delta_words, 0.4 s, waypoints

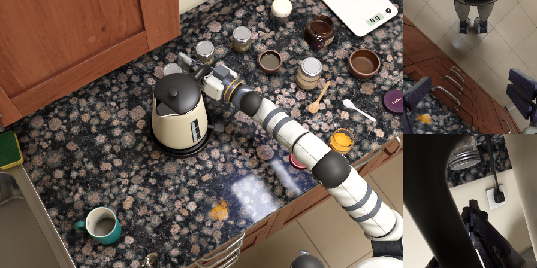R -50 1291 763, -80 4 60, -59 -28 -76, 0. L 218 1300 156, 7 100 -1, -23 0 -97, 120. Camera 1434, 0 92 39, 100 0 0

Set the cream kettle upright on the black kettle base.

R left 2 up 1 near 2 tipnear 1 ccw 2 tipleft 1 open 1 L right 0 tipaway 0
